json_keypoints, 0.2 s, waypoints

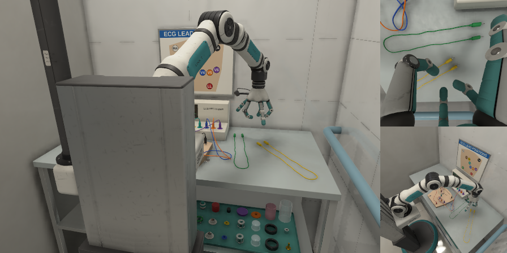R 668 -272 153, -1 1 -100, 55 -83 -1, 40, tips 0 -28 132, 112 -37 129, 16 22 132, -17 23 133, -113 -37 129. Base. Camera -580 -251 570, 91 23 -35, 23 -97 -3
{"arm": {"points": [668.8, -272.3, 272.7, 651.3, -246.6, 153.0, 684.3, -296.6, 152.4], "thumb": [0.0, -27.6, 132.3], "index": [112.5, -36.8, 128.9], "middle": [16.2, 22.3, 132.3], "ring": [-17.0, 23.2, 132.5], "little": [-112.6, -36.9, 128.8]}, "base": [0.0, 0.0, 0.000]}

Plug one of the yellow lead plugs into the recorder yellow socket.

{"arm": {"points": [686.0, -296.4, 236.2, 668.7, -271.3, 116.3, 702.2, -321.2, 116.1], "index": [112.5, -36.8, 128.8], "middle": [16.1, 22.3, 132.4], "ring": [-16.8, 23.1, 132.4], "little": [-112.7, -36.9, 128.8]}}
